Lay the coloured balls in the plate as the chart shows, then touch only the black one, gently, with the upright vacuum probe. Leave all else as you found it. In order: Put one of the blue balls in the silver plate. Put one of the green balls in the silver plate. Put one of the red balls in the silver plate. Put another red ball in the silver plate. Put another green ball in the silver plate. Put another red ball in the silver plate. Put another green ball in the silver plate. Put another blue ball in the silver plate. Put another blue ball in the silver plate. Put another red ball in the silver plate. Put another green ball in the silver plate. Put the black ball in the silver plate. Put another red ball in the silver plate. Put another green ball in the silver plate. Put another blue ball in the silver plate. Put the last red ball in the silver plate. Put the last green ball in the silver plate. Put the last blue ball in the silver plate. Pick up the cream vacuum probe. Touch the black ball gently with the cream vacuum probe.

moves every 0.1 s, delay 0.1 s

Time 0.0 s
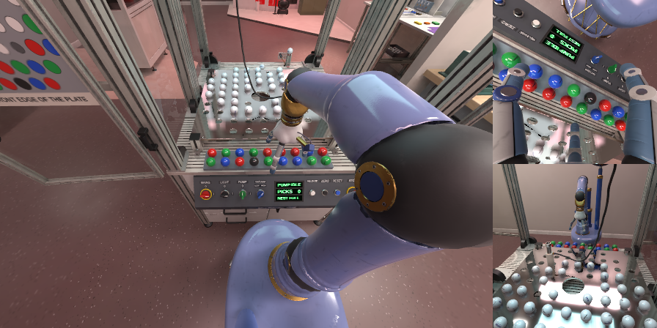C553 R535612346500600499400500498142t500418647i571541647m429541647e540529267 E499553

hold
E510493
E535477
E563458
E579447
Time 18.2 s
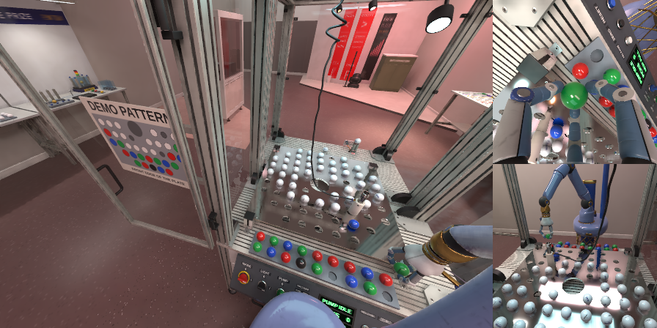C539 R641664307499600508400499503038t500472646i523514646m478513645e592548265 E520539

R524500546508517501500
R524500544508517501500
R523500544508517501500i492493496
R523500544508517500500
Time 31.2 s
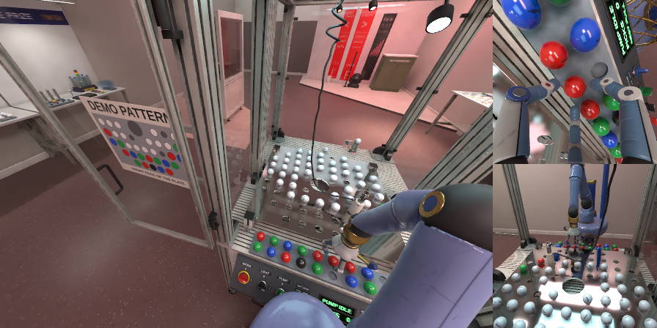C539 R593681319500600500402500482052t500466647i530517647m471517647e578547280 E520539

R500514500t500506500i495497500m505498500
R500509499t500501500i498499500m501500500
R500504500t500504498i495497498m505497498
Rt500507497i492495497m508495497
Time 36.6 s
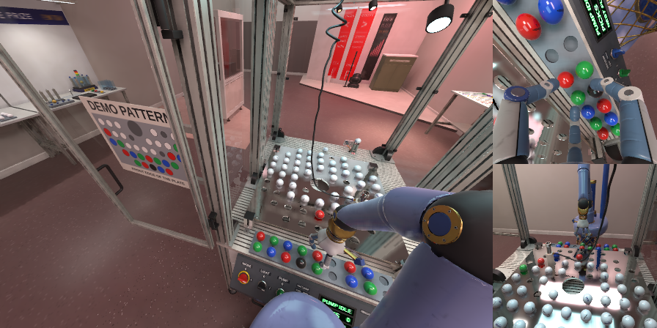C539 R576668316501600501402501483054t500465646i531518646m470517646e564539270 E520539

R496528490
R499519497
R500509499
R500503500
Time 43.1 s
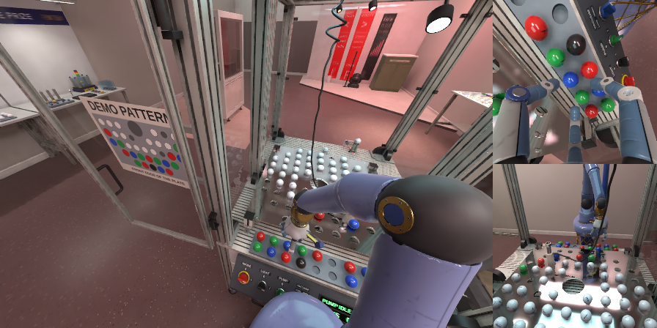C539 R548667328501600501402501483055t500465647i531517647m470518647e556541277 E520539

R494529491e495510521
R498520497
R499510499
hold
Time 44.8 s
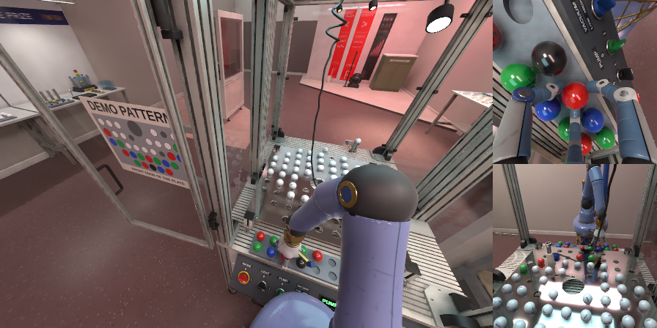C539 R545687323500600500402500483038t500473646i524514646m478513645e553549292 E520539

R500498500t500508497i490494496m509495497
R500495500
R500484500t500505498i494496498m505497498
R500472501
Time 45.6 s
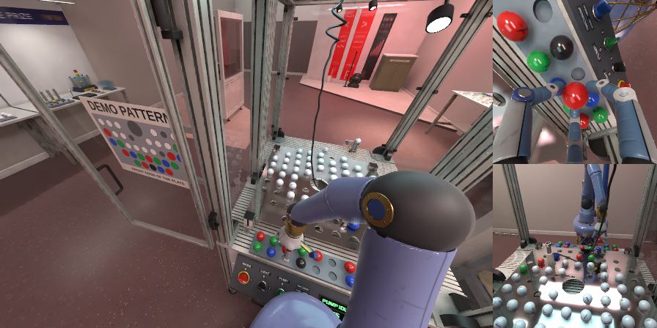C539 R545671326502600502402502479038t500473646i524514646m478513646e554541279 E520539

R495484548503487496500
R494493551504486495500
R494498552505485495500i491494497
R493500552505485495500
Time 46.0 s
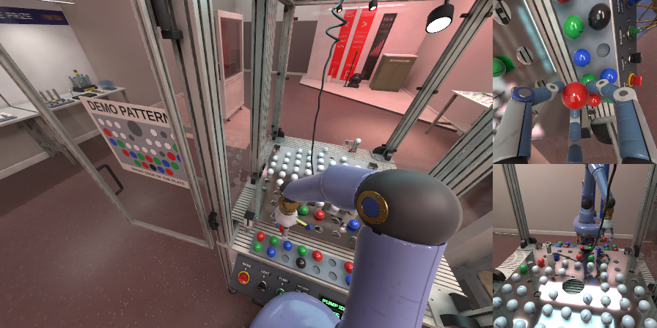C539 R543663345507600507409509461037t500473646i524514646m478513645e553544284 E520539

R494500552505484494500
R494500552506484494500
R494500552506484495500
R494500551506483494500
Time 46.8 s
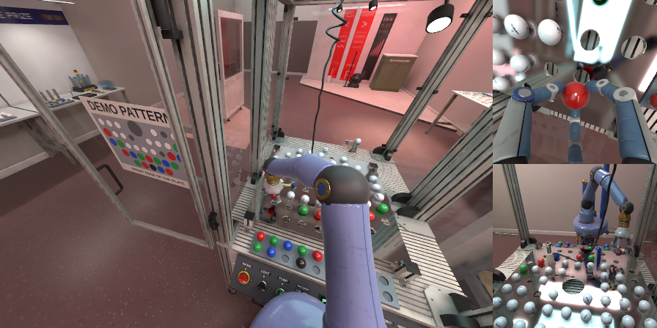C539 R538663390515596525439529426037t500474646i524514646m478513645e550562307 E520539

R495502552506486495500
R495504551505487496500
R496509550505488496500
R498515546505489496500
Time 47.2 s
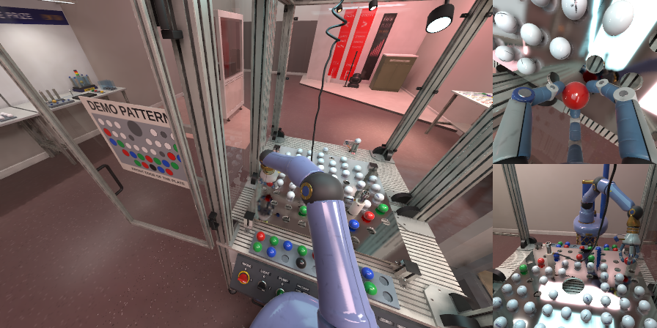C539 R535664412515593534458537417037t500474646i524514646m478513645e548578318 E520539

R500519534504493498500
R501519522503497499500
R502516513
R502513508
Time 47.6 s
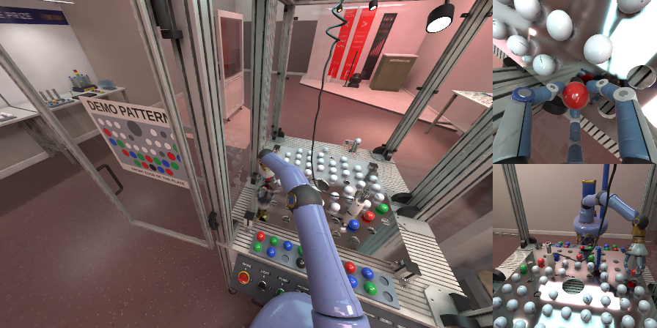C539 R535671427514591539468541415037t500474646i524514646m478513645e544597325 E520539

R501508504501499500500
hold
Rt500507498i490493496
hold
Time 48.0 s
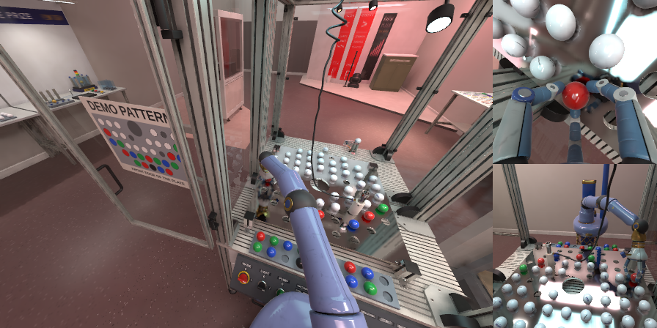C539 R536674430514591540469542415037t500474646i524514646m478513645e544602326 E520539

Rt500506498i493495497m506496498
Rt500502499i497498499m502499499
Rt500500499i500501500m499500500
Rt500499500i501501500m499501500
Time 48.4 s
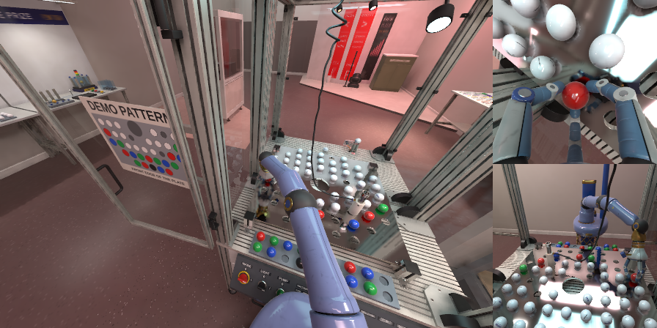C539 R536674430514591540469542415038t500473646i525514646m478513646e544602326 E520539

Rt500498500i502501500m499501500
Rt500498500i502501500m498501500
Rt500494500i505503500m495503500
Ri505503500m494503500
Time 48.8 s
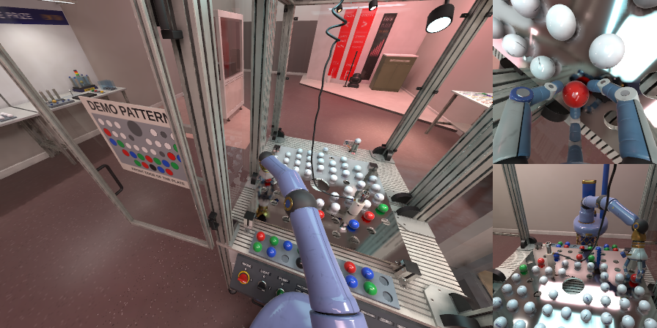C539 R536674430514591540469542415043t500471646i527515646m476515646e544602326 E520539

Rt500495500
Ri504502501m497501501
R500498499i503502501
R498488493i503502501
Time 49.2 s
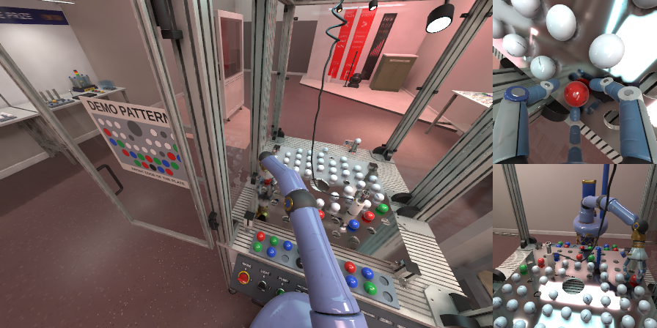C539 R536674430514591540469542415053t500465646i530517646m470518646e544602326 E520539

R495477484500501500500i501501500
R492474470499505502500t500500501i499500500
R490479457497509503500
R490486449495512504500
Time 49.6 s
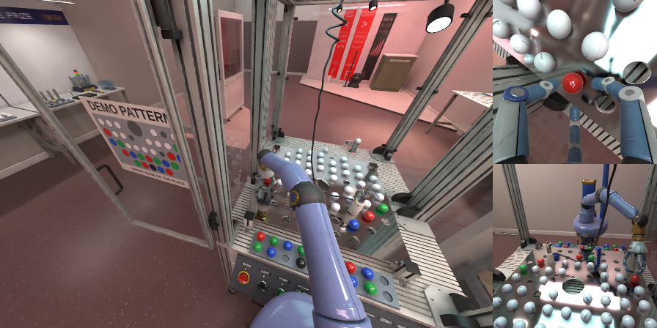C539 R533667423515591540466542416056t500464646i532519647m469518647e546587322 E520539

R489492446494515505500i499499500
R488497446494517506500
R489500448494517507500
R489500449493518507500e494475479
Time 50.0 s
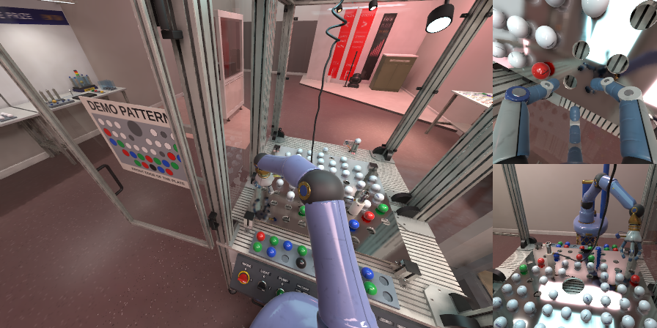C539 R529663400516594531447535423055t500465647i531518647m469518647e545568312 E520539

R489500451493518506500e494478481
R489500452493518506500e497480481
R490500453494518506500
R490500452494518507500
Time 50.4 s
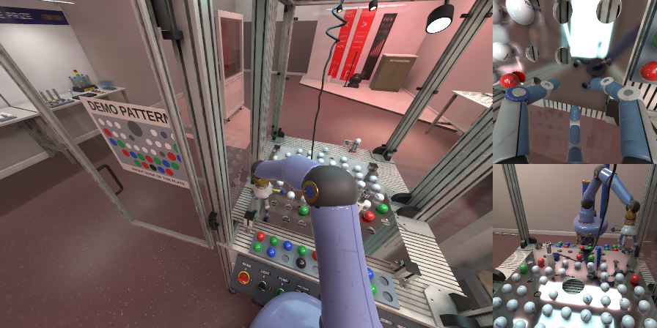C539 R525663379513597520425523437055t500465647i531518647m469518647e543558303 E520539

R489500451493518507500
R489500450493518507500
R489501449494517506500
R489507448494516506500
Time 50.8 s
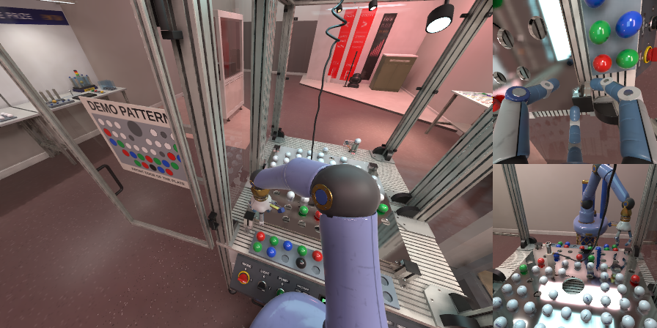C539 R520663357508599510410511458055t500465647i531518647m469518647e543550294 E520539

R490514451494515506500
R492525462495513505500
R494533474496509503500
R497530487497505502500
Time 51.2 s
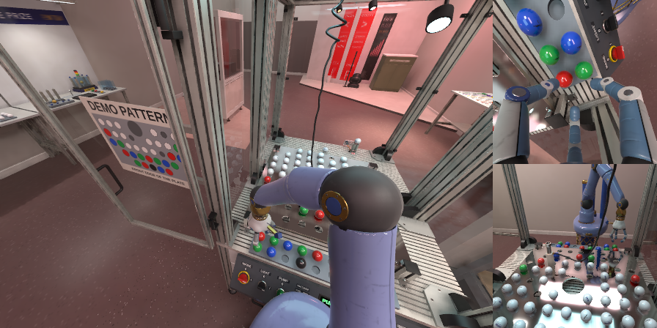C539 R516669338502600503402502478055t500465647i531518647m469518647e542546288 E520539

R499521496
R500511499
hold
hold
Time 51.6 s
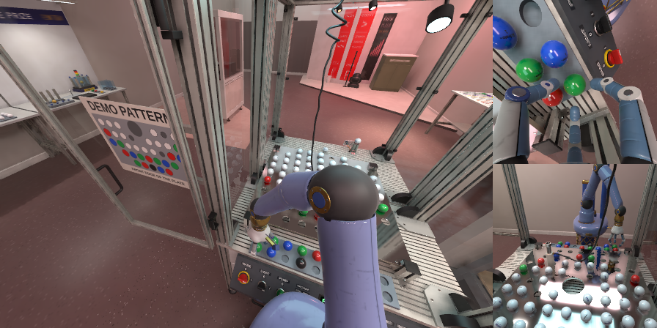C539 R515679334500600500401500483055t500465647i531518647m469518647e541550293 E520539

hold
hold
hold
R500499501
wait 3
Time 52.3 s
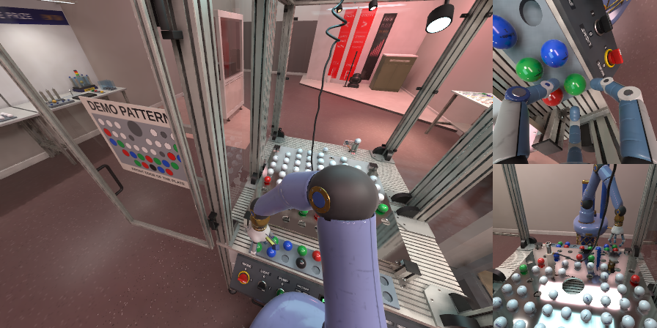C539 R515679334500600500402500483055t500465647i531518647m469518647e541550293 E520539

R500508500t500506500i495497500m505497500
R501516500
R501517501t500506500i495497500m505497500
R501514500t500502500i498499500m502499500
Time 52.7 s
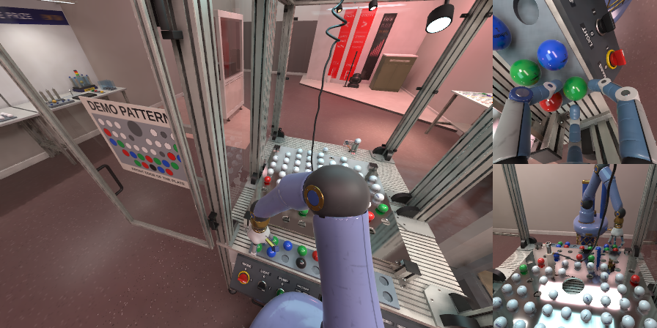C539 R516683334500600500402500483045t500470647i527515647m473515647e540552295 E520539

R500509500t500505498i495497498m505497498
R500504500t500507497i490495496m509495496
R500501500t500509497i488493496m511494496
Ri489493496m508495497
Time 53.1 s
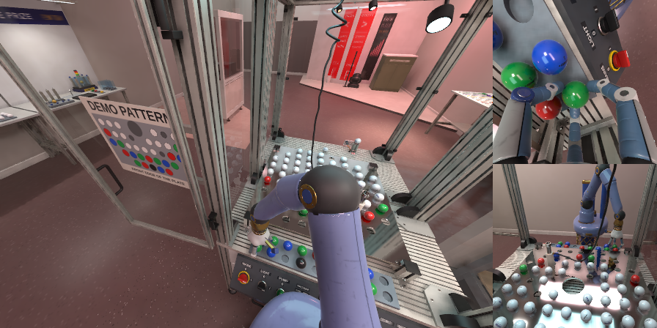C539 R516687334500600500401500483038t500473646i525515646m478513645e539554298 E520539

hold
Rm507496498
R500499500
R500495500
R500483500
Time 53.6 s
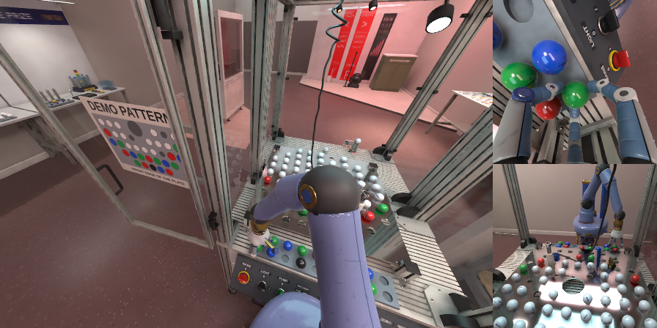C539 R516686334500600500401500483038t500473646i525514646m478512645e539554298 E520539

R501470502
R504460508
R508456517501500500500
R514463530
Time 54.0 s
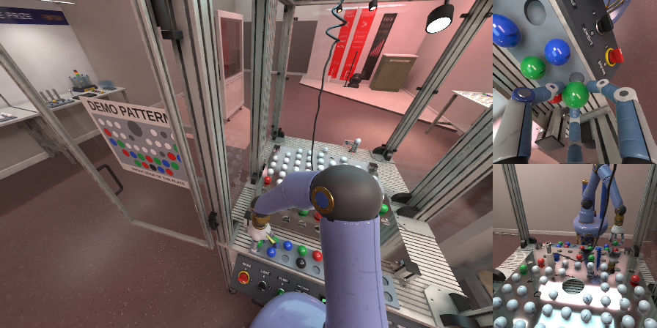C539 R516675336500600500401500483038t500473646i525515646m478512646e542549292 E520539

R519474541501499500500
R522487549501499501500
R523495551502499501500i491492496m508497496
R523499550502499500500
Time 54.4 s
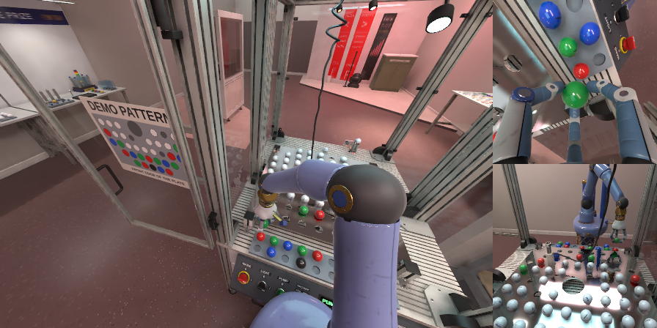C539 R523663352499600502402499482038t500473646i525515646m478512646e548549292 E520539

R523500550503499500500e506521525
R523500551
R523500551503500500500
R524501551503500500500
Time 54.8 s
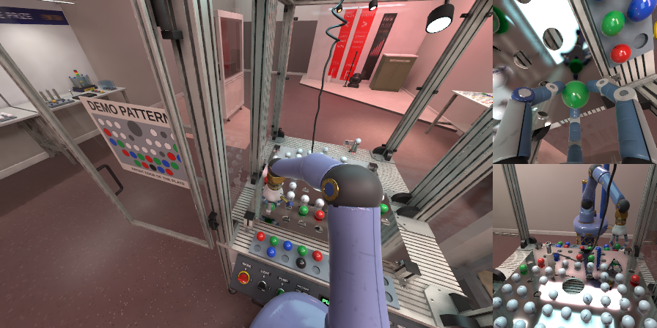C539 R533663374498600504402499481038t500473646i525514646m479513645e552558303 E520539

R523502550503499500500
R521508549503499500500
R519514546
R514520534502500500500
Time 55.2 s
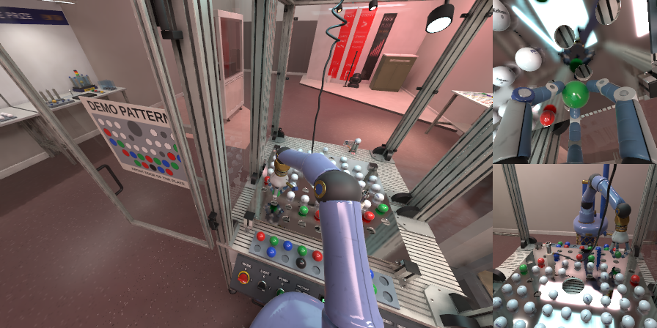C539 R543664395498600506402499480038t500473646i525514646m479513645e555574315 E520539

R507524521i490493496m506496498
R502521510502500500500
R500516505
R500508502
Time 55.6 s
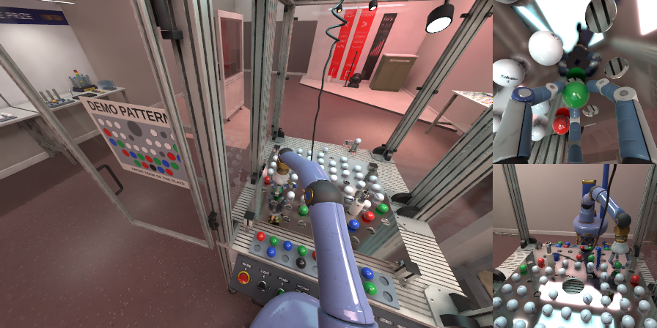C539 R547673405497600507402499480038t500473646i525514646m478512645e555588322 E520539

hold
hold
Rt500506498i492495497m505497498
Rt500502499i497498499m502499499
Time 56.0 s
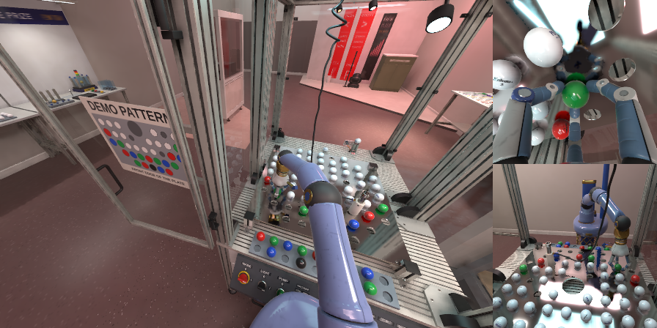C539 R547675406498600508402499480038t500473646i525514646m478512645e555589323 E520539

Rt500499500i501500500m499500500
Rt500499500i501500500m499501500
Rt500498500i502501500m498501500
Rt500498500i502501500m498501500
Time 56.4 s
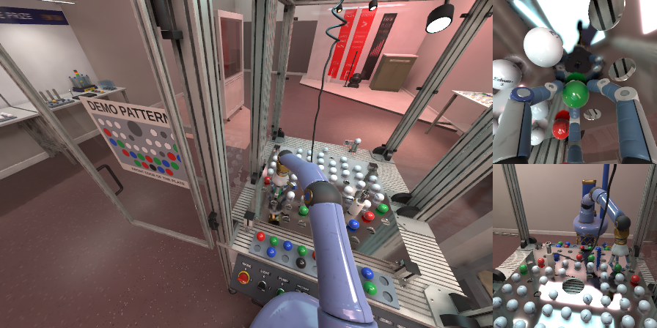C539 R547675406498600508402499480041t500471646i526515646m477513645e555589323 E520539

Rt500494500i505503500m495503500
Ri505503500m495503501
Ri505503500m495503501
hold
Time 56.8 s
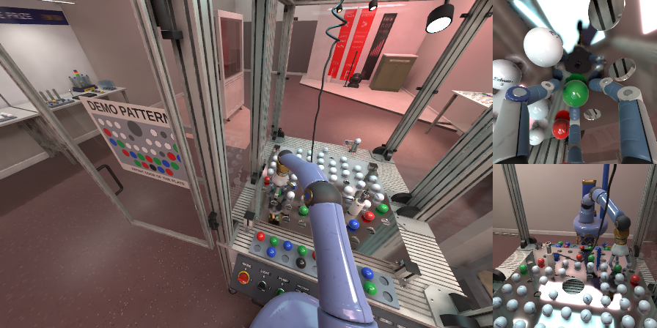C539 R547675406498600508402499480051t500465646i530517646m472516646e555589323 E520539

R500498499i503502501
R500487496m499501501
R501476491i500500501
R502473477i498499500
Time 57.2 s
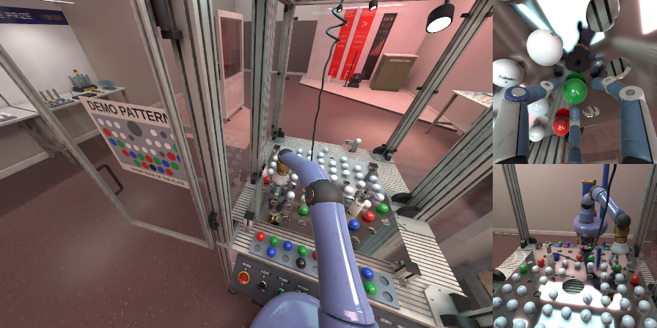C539 R547672405498600509402499480056t500465646i533519647m470517647e556587322 E520539

R502476462499500500500
R501484452498500500500
R502492448497501500500
R502497447497501499500
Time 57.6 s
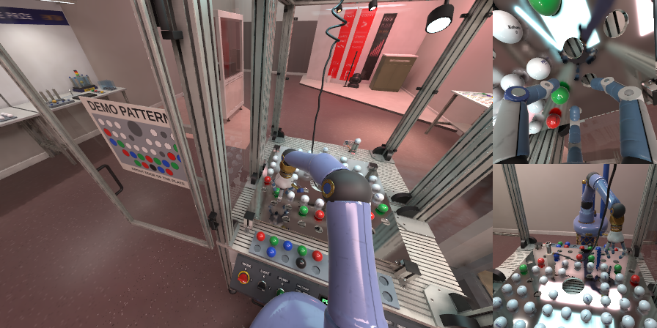C539 R547664389498600508402500480055t500465646i531518647m469518647e558569312 E520539

R502499447497501499500
R501500447497501500500
R502501447496501500500
R502501447
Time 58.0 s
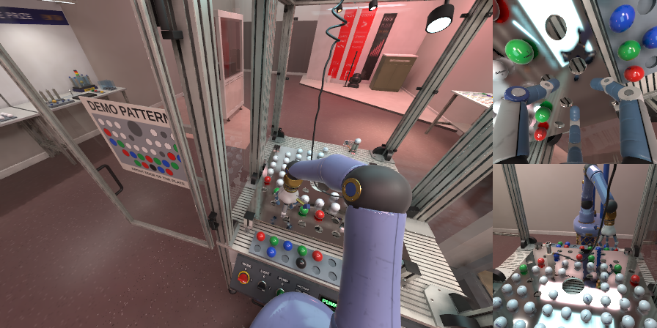C539 R548663366499600506402500481055t500465646i531518647m469518647e559554298 E520539

R501502448497501499500
R501509449496501499500
R502517453
R502526465
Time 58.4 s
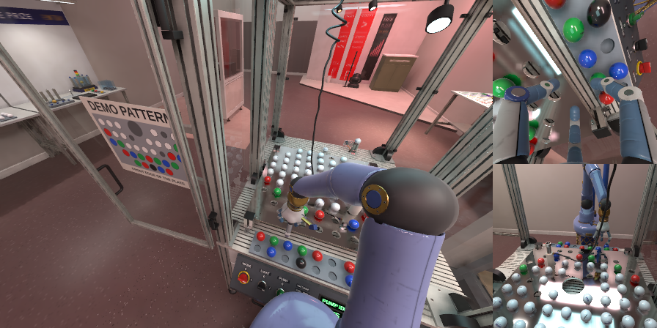C539 R549666344500600502402500482055t500465646i531518647m469517647e558546287 E520539

R501532478498500500500
R500528490
R500519496
R499509499
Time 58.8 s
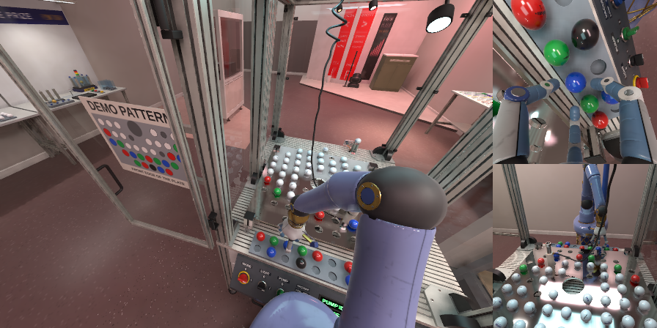C539 R549678335500600500402500483055t500465646i531518647m470518647e558547289 E520539

hold
hold
hold
R501508500t500502500i497499500m503498500
R500516499t500504500i495497500m505497500
